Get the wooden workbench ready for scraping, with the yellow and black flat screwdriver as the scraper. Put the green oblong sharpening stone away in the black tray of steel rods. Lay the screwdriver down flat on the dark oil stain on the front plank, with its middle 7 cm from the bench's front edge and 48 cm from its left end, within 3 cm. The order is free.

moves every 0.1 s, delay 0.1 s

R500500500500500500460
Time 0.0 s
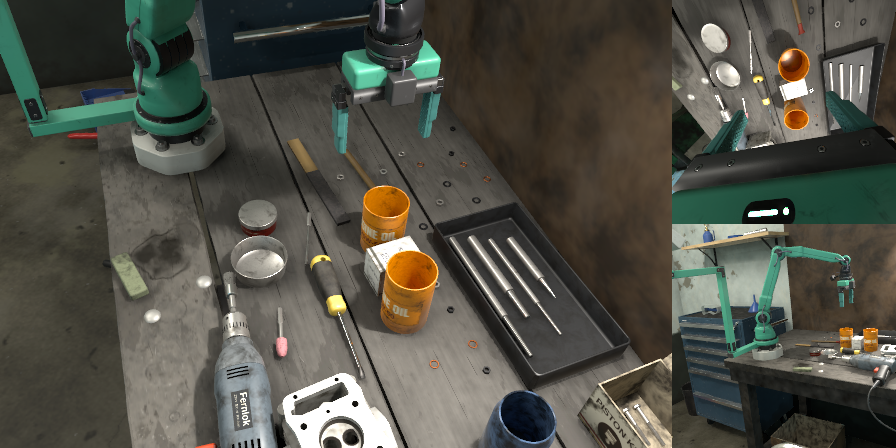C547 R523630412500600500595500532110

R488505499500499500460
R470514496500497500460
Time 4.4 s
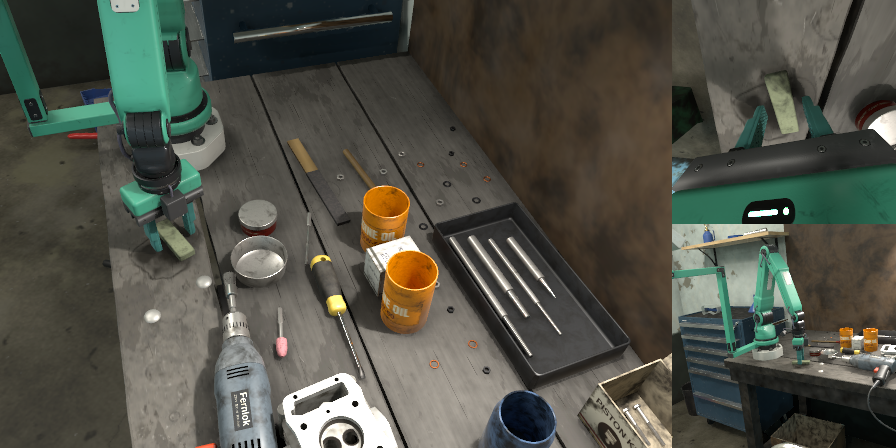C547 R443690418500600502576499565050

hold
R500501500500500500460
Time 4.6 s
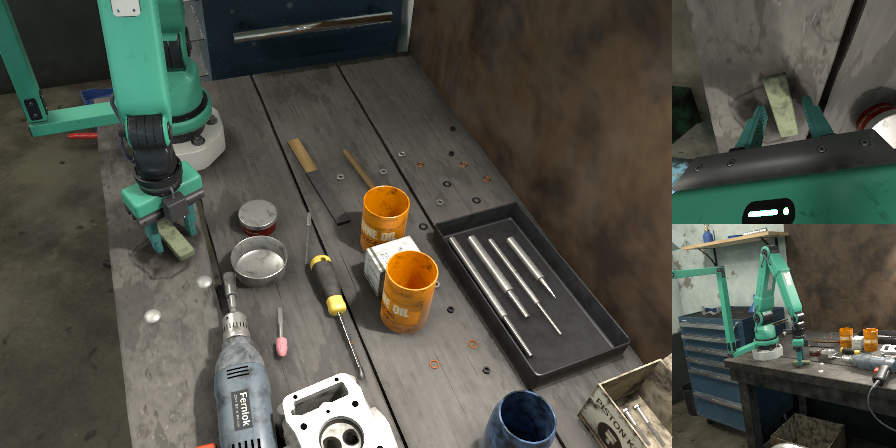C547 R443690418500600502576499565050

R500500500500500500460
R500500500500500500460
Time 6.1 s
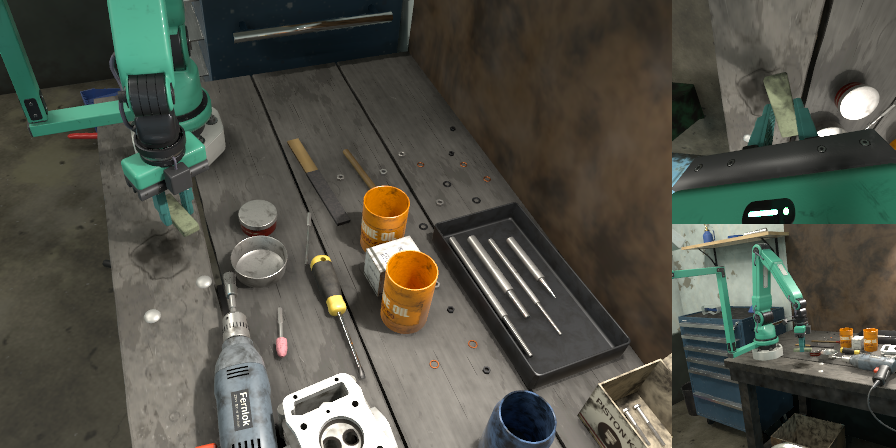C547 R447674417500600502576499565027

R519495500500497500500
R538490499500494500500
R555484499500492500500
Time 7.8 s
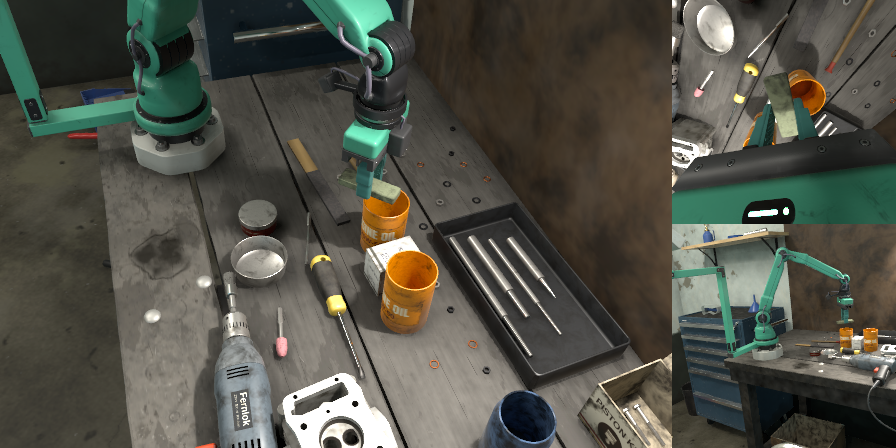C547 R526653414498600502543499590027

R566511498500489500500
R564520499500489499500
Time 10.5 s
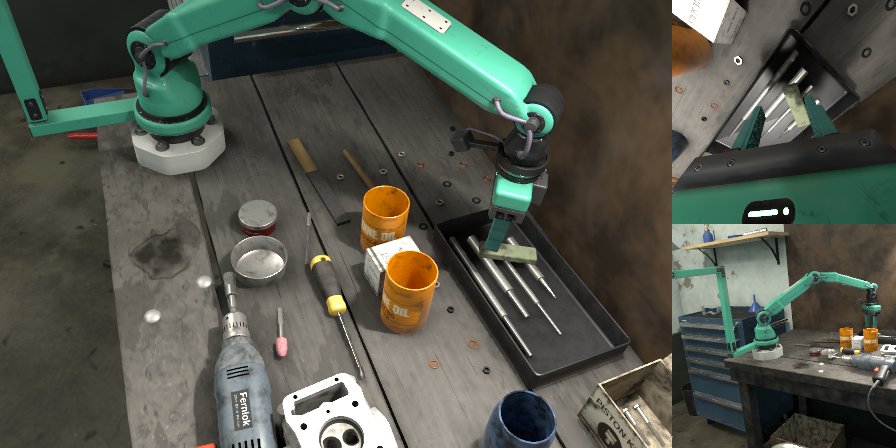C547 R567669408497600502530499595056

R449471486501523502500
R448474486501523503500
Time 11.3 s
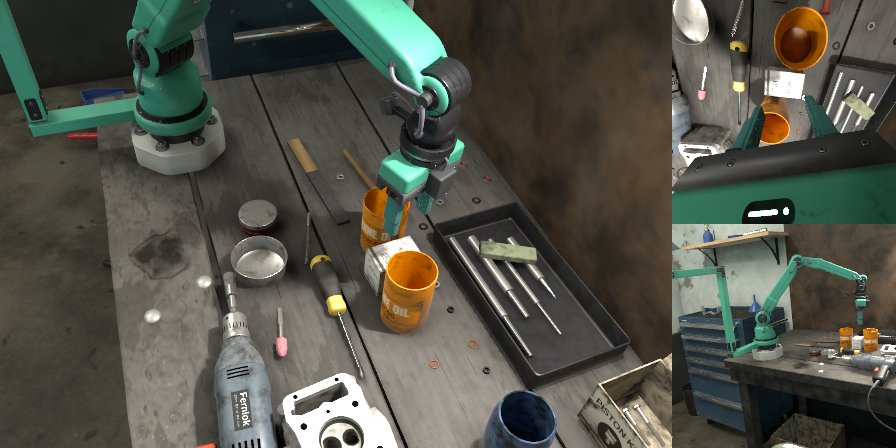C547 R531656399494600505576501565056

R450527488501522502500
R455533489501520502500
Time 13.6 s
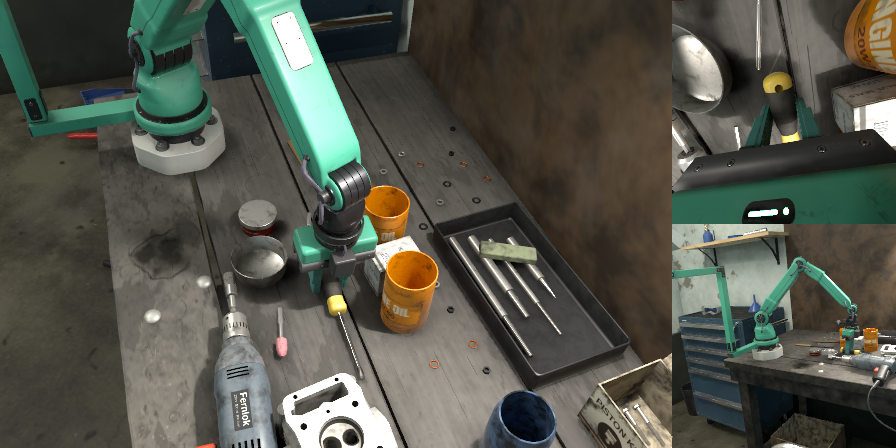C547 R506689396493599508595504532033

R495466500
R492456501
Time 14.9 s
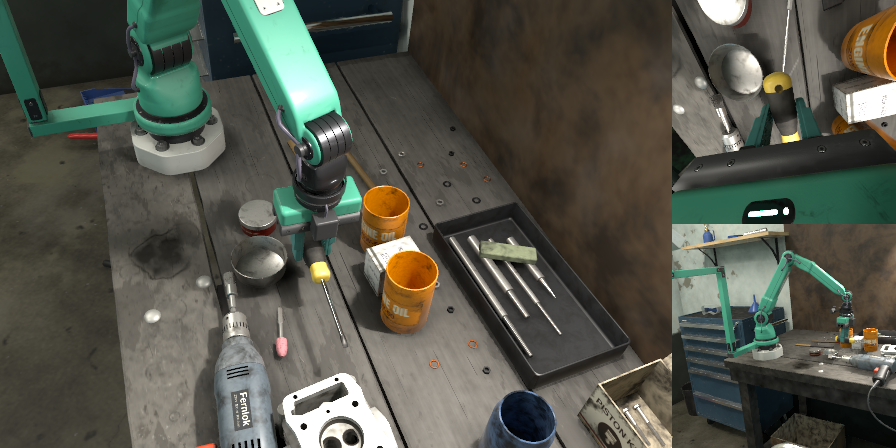C547 R496671399494599508595503532033

R439493524
R438496523501499499500
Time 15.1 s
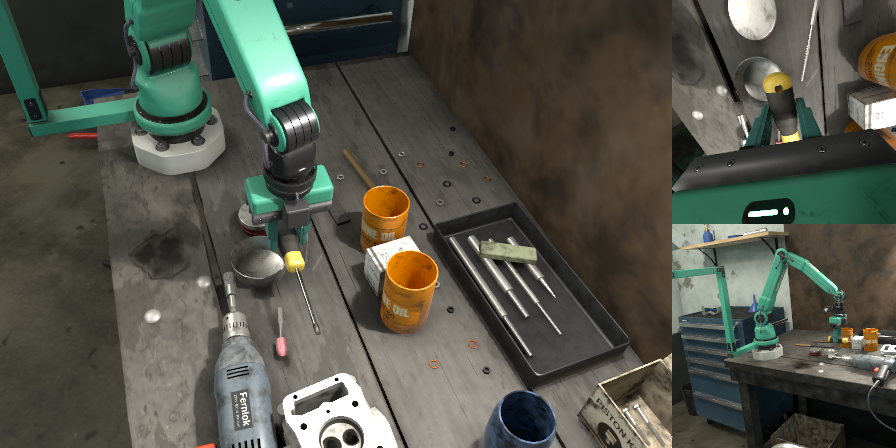C547 R488670402494600508594503533033

R437501523501499499500
R436506523501499499500
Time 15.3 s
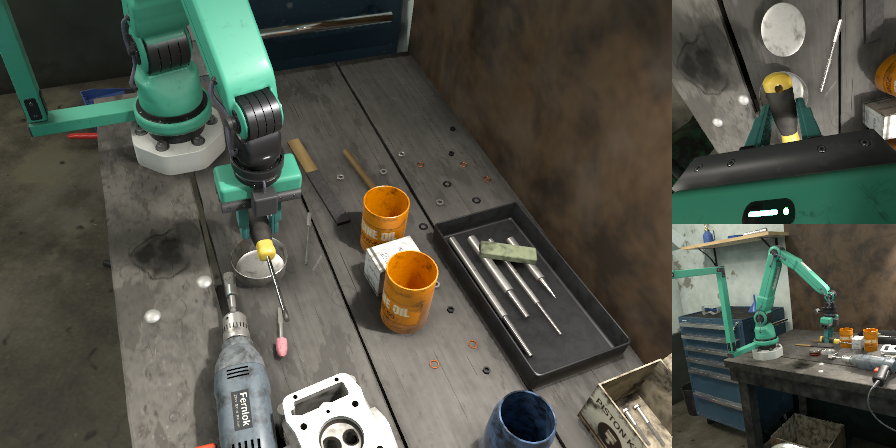C547 R474669407495600509594502534033

R437512525501499499500
R438517525501499498500
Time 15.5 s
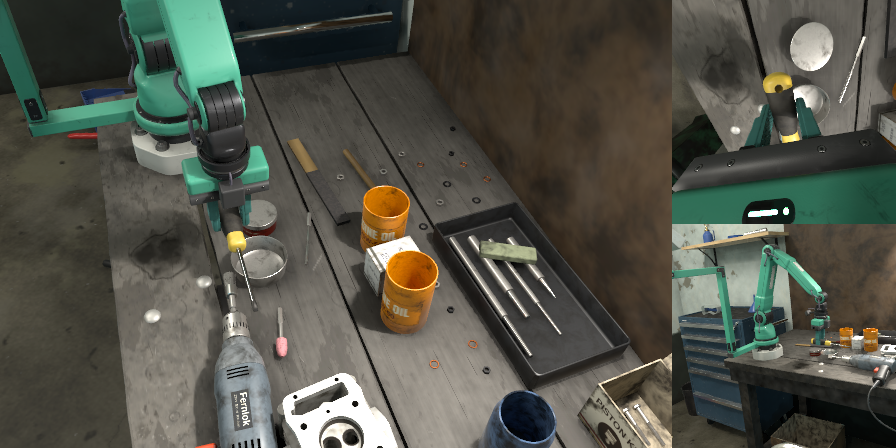C547 R463671411496600509594500534033

R440523524501499498500
R443527522501499498500
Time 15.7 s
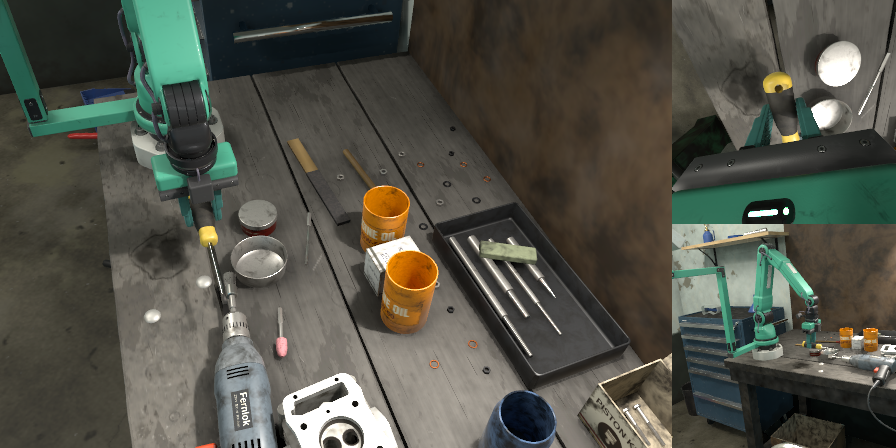C547 R452674416497600510594499535033

R452531520501500498500
R461532517500500498500
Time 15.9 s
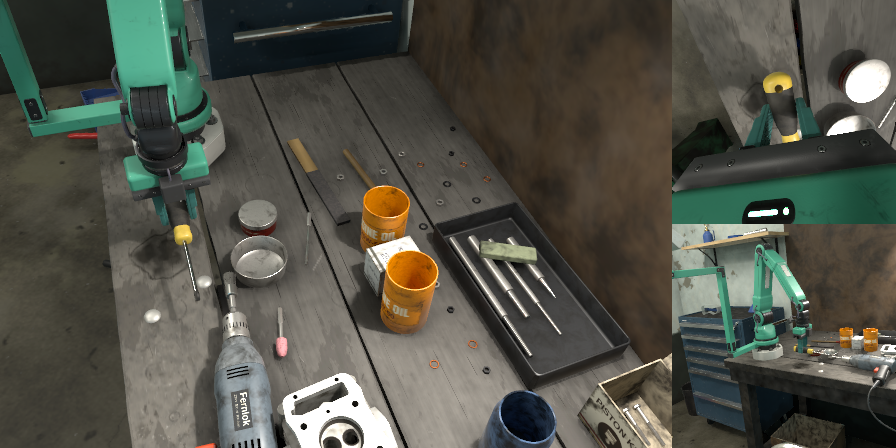C547 R442679420499599510594498535033

R475530511
R486525506
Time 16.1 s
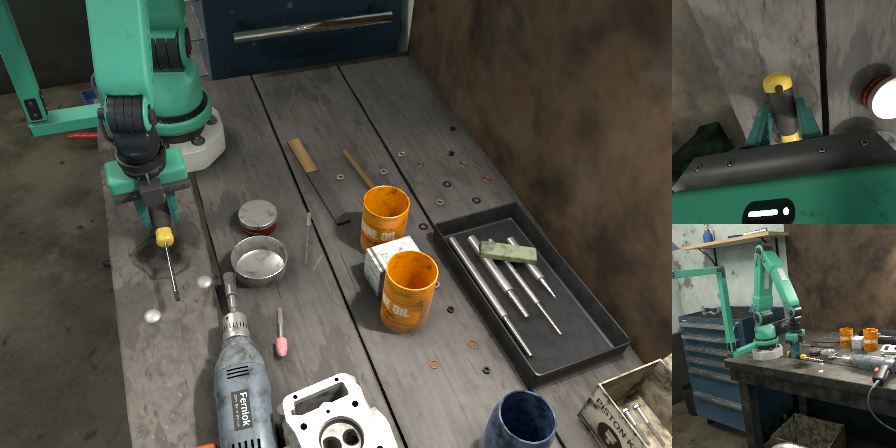C547 R437683422500599510594497535033

R495516502
hold
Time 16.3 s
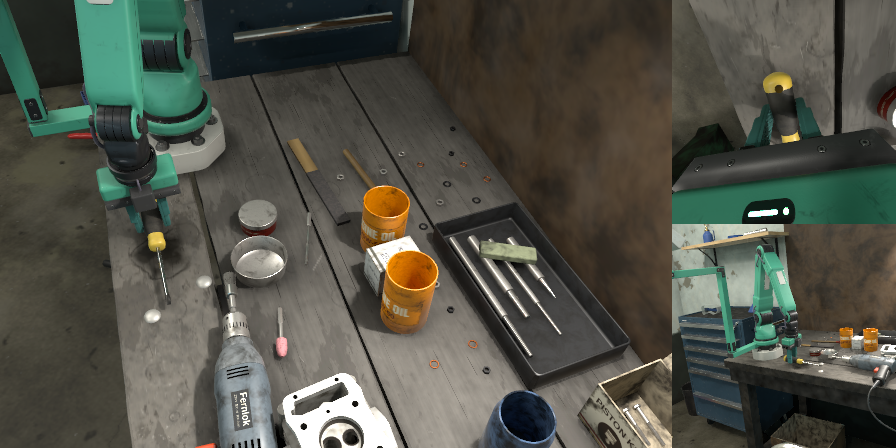C547 R433688423500599510594496535033

hold
hold
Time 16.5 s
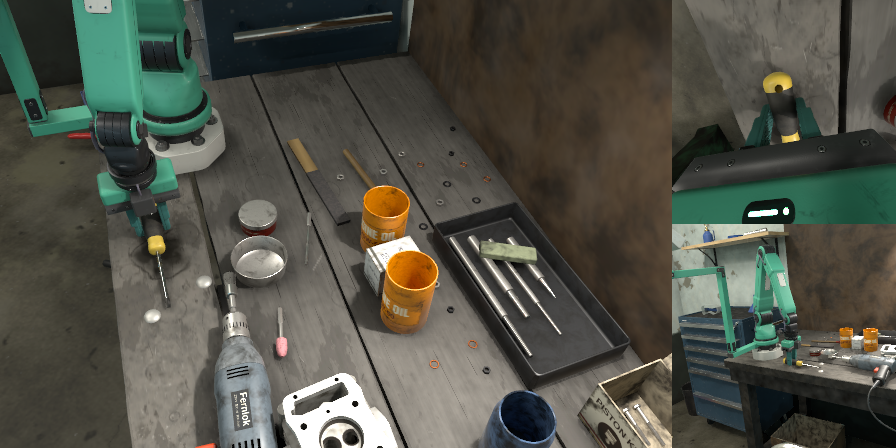C547 R433689424500599510594496535033

R500501500500500500525
hold
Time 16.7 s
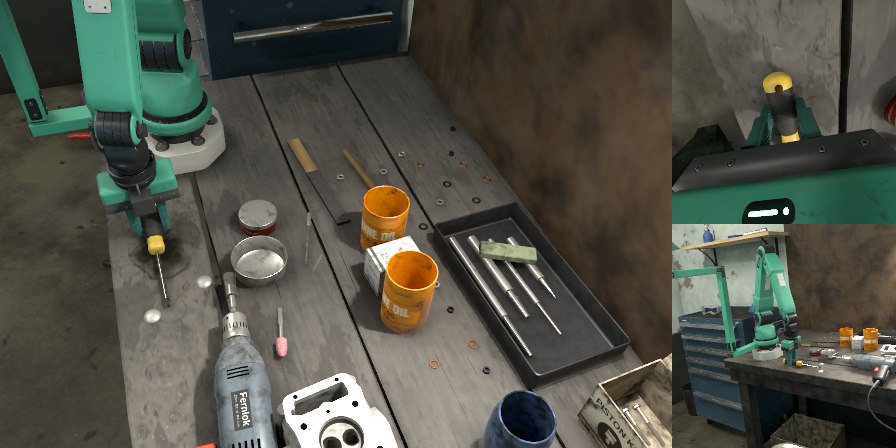C547 R433689424500599510594496535033

hold
hold
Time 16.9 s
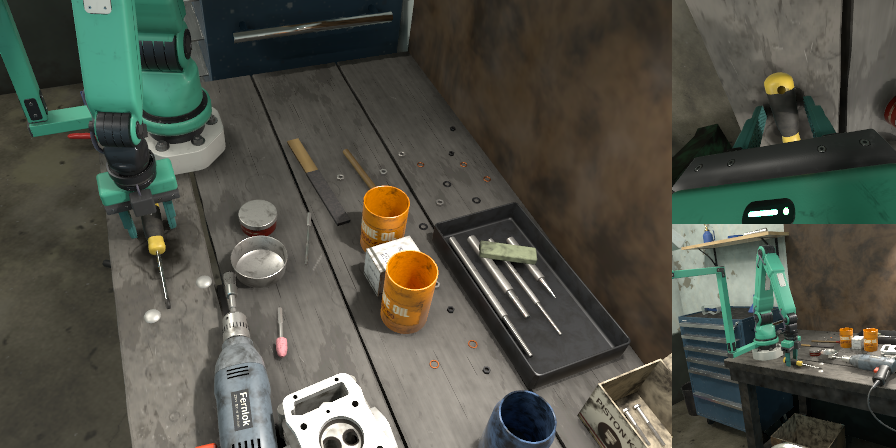C547 R433689424500599510594496535058

R500497500
R499483498
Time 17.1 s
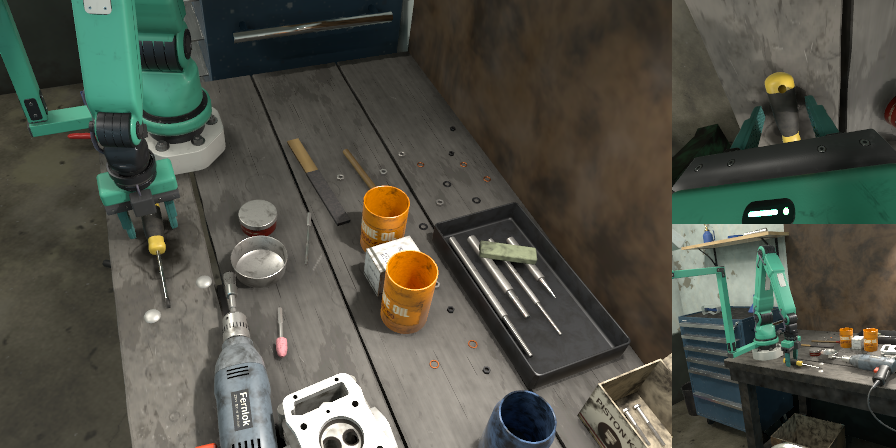C547 R433689424500599510594496535058

R499466496
R499451495
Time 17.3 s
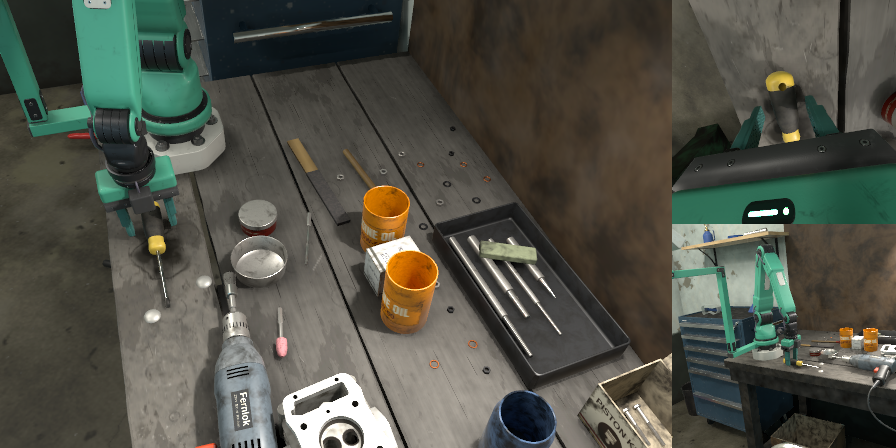C547 R433686423500600510594496535058

R499445495
R499448495
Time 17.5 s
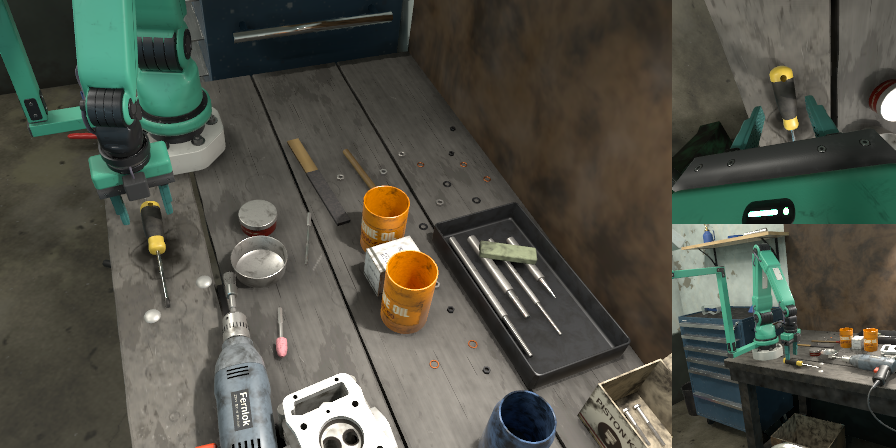C547 R433675422500600510594496535058

R499455495501500500500
R500470496
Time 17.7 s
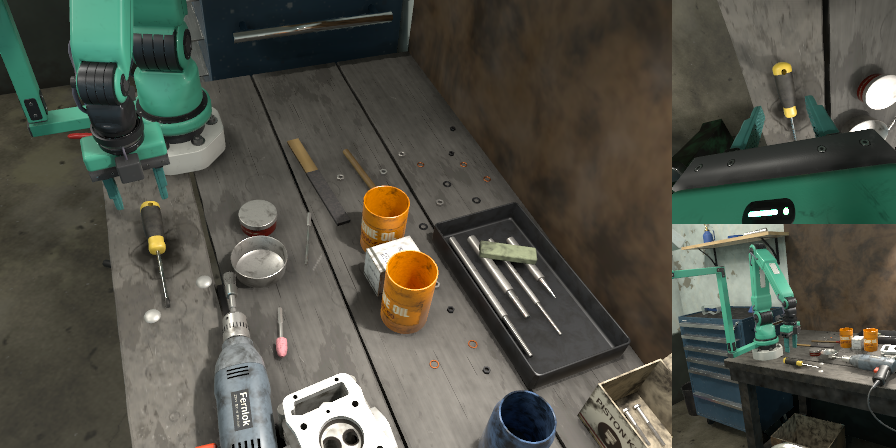C547 R432667421500600510594496535058

hold
hold
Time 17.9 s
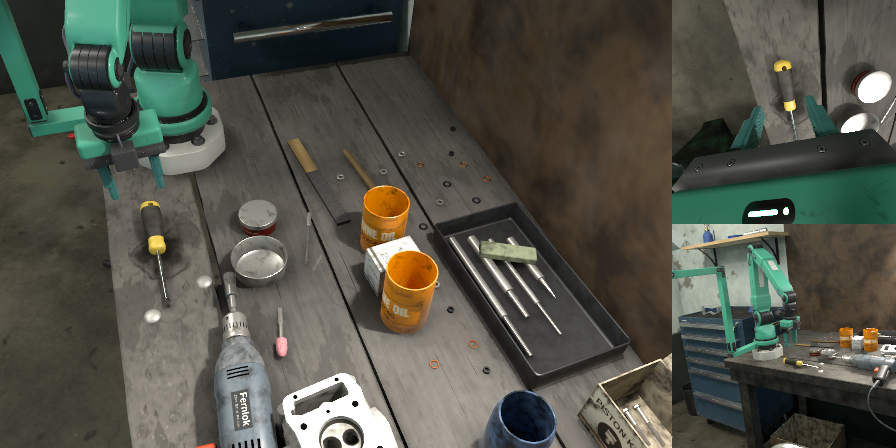C547 R432664421500599510594496535058

hold
hold
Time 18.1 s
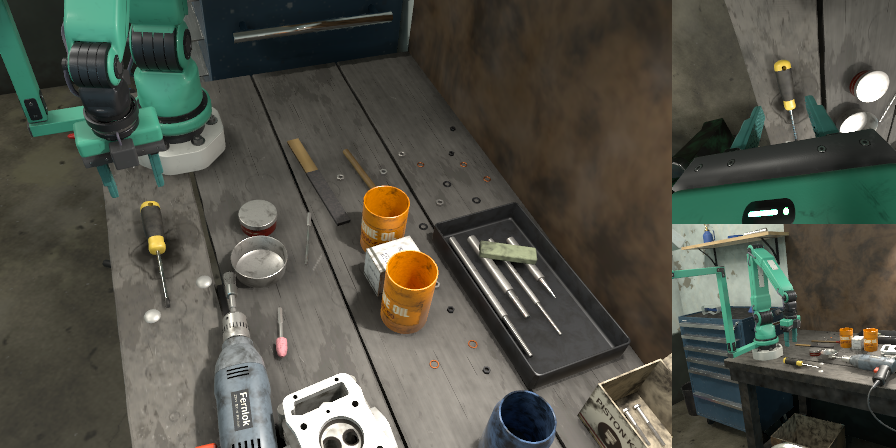C547 R432663421500599510594496535058

R500500500
hold
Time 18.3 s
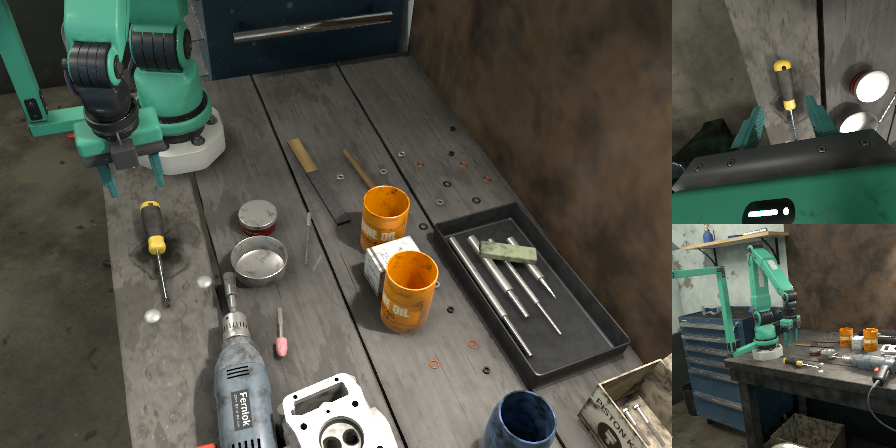C547 R432663421500599511594496535058

hold
hold
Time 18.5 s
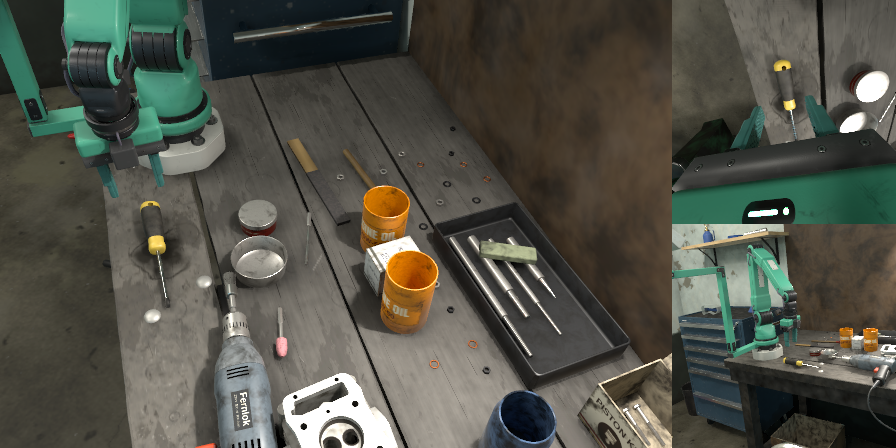C547 R432663421500599511594496535058

hold
hold
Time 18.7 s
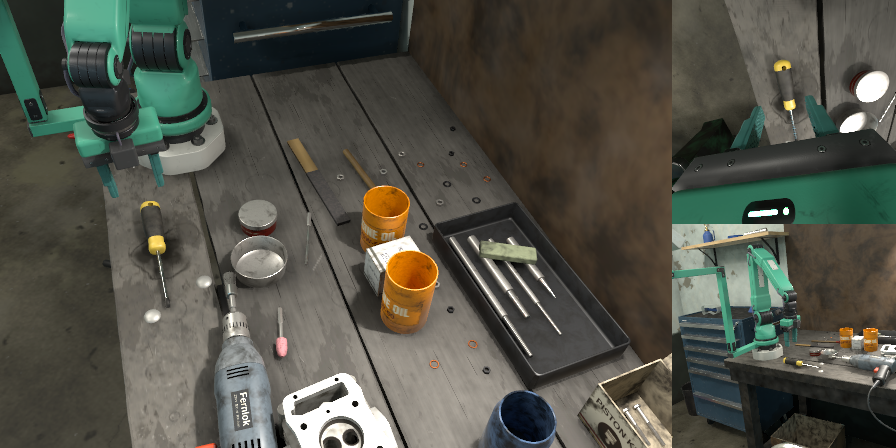C547 R432663421500599511594496535058

done
